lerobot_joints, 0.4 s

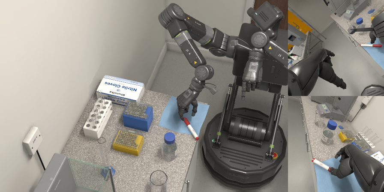R joints -13 136 29 128 81 -65 117, 470 -278 88, 13 13 -98, 72 -69 1, 22, tips 15 21 124, 16 73 125, 6 43 74, -10 40 66, -21 39 60. L joints 127 6 -65 104 86 -115 96, 367 -54 241, 0 0 -100, -100 0 0, 72, tips 15 12 123, 15 -106 124, 6 -44 74, -10 -40 66, -21 -39 60. Torso joints 179. Camera 1657 -26 1650, -61 -24 -76, -32 95 -4
{"right_j1.pos": -13.3, "right_j2.pos": 135.7, "right_j3.pos": 28.9, "right_j4.pos": 127.6, "right_j5.pos": 80.8, "right_j6.pos": -65.0, "right_j7.pos": 117.1, "right_grip.pos": 23, "right_thumb_x.pos": 15.1, "right_thumb_y.pos": 21.3, "right_thumb_z.pos": 124.0, "right_index_x.pos": 15.6, "right_index_y.pos": 73.3, "right_index_z.pos": 124.9, "right_middle_x.pos": 6.1, "right_middle_y.pos": 43.3, "right_middle_z.pos": 74.4, "right_ring_x.pos": -9.9, "right_ring_y.pos": 40.0, "right_ring_z.pos": 66.2, "right_little_x.pos": -21.4, "right_little_y.pos": 38.8, "right_little_z.pos": 59.8, "left_j1.pos": 127.3, "left_j2.pos": 5.6, "left_j3.pos": -65.3, "left_j4.pos": 104.3, "left_j5.pos": 86.4, "left_j6.pos": -115.3, "left_j7.pos": 95.9, "left_grip.pos": 75, "left_thumb_x.pos": 15.1, "left_thumb_y.pos": 12.3, "left_thumb_z.pos": 123.0, "left_index_x.pos": 15.4, "left_index_y.pos": -105.5, "left_index_z.pos": 123.8, "left_middle_x.pos": 6.0, "left_middle_y.pos": -43.5, "left_middle_z.pos": 74.4, "left_ring_x.pos": -9.7, "left_ring_y.pos": -40.2, "left_ring_z.pos": 66.4, "left_little_x.pos": -21.0, "left_little_y.pos": -38.9, "left_little_z.pos": 59.6, "t1.pos": 179.4}

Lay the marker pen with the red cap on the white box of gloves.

{"right_j1.pos": -19.9, "right_j2.pos": 137.2, "right_j3.pos": 34.0, "right_j4.pos": 126.9, "right_j5.pos": 78.8, "right_j6.pos": -67.7, "right_j7.pos": 124.5, "right_grip.pos": 24, "right_thumb_x.pos": 15.2, "right_thumb_y.pos": 20.7, "right_thumb_z.pos": 124.0, "right_index_x.pos": 15.6, "right_index_y.pos": 73.7, "right_index_z.pos": 124.9, "right_middle_x.pos": 6.1, "right_middle_y.pos": 43.4, "right_middle_z.pos": 74.6, "right_ring_x.pos": -9.9, "right_ring_y.pos": 40.0, "right_ring_z.pos": 66.3, "right_little_x.pos": -21.1, "right_little_y.pos": 38.8, "right_little_z.pos": 59.9, "left_j1.pos": 127.2, "left_j2.pos": 5.6, "left_j3.pos": -65.3, "left_j4.pos": 104.6, "left_j5.pos": 86.4, "left_j6.pos": -115.2, "left_j7.pos": 96.2, "left_grip.pos": 74, "left_thumb_x.pos": 15.0, "left_thumb_y.pos": 12.0, "left_thumb_z.pos": 123.1, "left_index_x.pos": 15.6, "left_index_y.pos": -105.7, "left_index_z.pos": 124.2, "left_middle_x.pos": 6.0, "left_middle_y.pos": -43.5, "left_middle_z.pos": 74.2, "left_ring_x.pos": -9.7, "left_ring_y.pos": -40.5, "left_ring_z.pos": 66.5, "left_little_x.pos": -20.6, "left_little_y.pos": -38.8, "left_little_z.pos": 59.9, "t1.pos": 180.4}
